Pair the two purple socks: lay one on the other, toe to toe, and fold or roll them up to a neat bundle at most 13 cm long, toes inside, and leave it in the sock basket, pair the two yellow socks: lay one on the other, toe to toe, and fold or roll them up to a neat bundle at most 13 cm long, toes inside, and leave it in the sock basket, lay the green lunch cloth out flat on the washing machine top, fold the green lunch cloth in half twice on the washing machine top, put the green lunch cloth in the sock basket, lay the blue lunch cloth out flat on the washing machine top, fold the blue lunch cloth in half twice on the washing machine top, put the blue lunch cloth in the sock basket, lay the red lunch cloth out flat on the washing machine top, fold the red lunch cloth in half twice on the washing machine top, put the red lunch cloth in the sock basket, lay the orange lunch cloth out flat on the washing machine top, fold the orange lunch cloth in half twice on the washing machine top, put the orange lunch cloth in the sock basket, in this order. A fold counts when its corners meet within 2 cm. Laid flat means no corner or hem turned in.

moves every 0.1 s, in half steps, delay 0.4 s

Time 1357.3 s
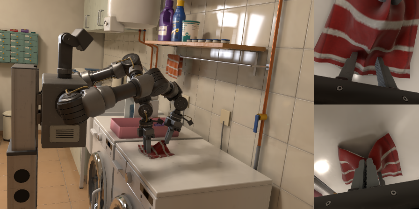C511 R522620631472596490534500406003e501538588 L499630623511599504534500406038e469526666

hold
L500504500500500500497
R500502500
L500504500500500500496
R500502500
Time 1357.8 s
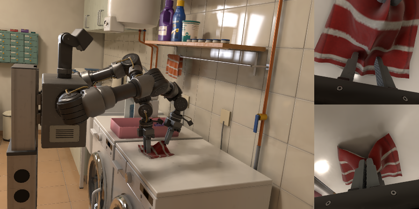C511 R522621631472596490534500406003e501538588 L499630623511599504534500406034e469526666

R502502500
L500504500500500500497
R500502500
hold
hold
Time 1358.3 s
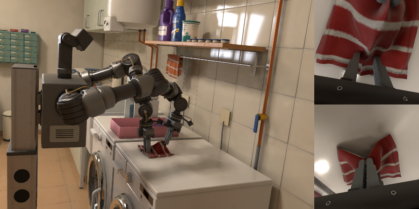C511 R522621631472596490534500406003e501538588 L499630623511599504534500406028e469526666

hold
L500504500500500500496
hold
hold
hold
hold
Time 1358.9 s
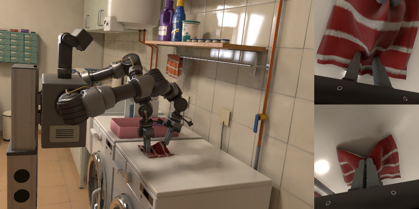C511 R522621631472596490534500406003e501538588 L499630623511599504535500406022e469526666

hold
R500502500 L500504500500500500495
L500504500500500500490
L500504500500500500490
R502502500500500498500 L500504500500500500496
hold
R502504500502500498500 L500506502500500500495
L500504502500500500495
R500504500
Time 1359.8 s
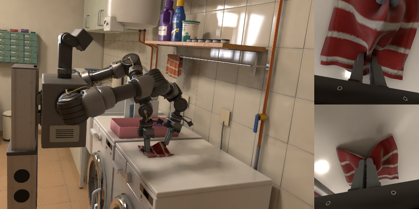C511 R522622630473596490534500406003e501539588 L499630623511599504535500406011e469526666

R500504502500500498500
hold
R500502502500500498500
R500502500
hold
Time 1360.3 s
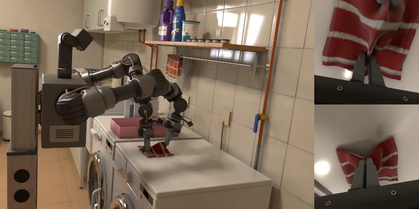C511 R522622630474596491534501406003e502539587 L499630623511599504535500406009e469526666

R502502500
hold
hold
hold
R500500500502500498500 L498502500
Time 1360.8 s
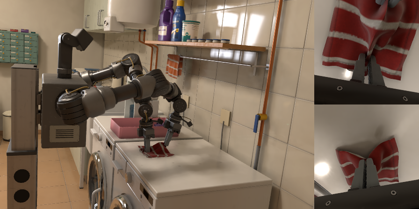C511 R522623631475596491534500406003e502539586 L499630623511599504535500406009e469526666

R500498500 L498498500
R502496500 L498492500502500498500
R502494500500500498500 L500484500
R500494502 L498478500
R500492500500500496500 L498476498500500498500e490478498
R502492500 L496476498e488476496
